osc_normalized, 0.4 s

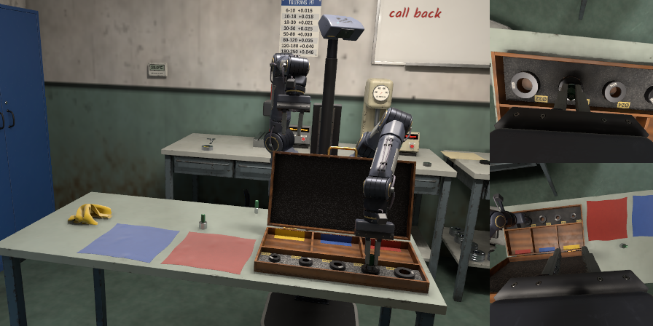R 497 -113 411, 31 0 -95, 0 -100 0, 40. L 663 170 56, 20 1 -98, 1 -100 -1, 14. Base. Camera 1862 -2 636, -95 -19 -24, -20 98 3

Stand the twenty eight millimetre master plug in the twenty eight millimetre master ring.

[0.000, 0.000, 0.000, 0.000, 0.000, 0.000, 0.28, 0.001, 0.003, -0.037, 0.000, 0.000, 0.000, 1.00, 0.000, 0.000, 0.000]
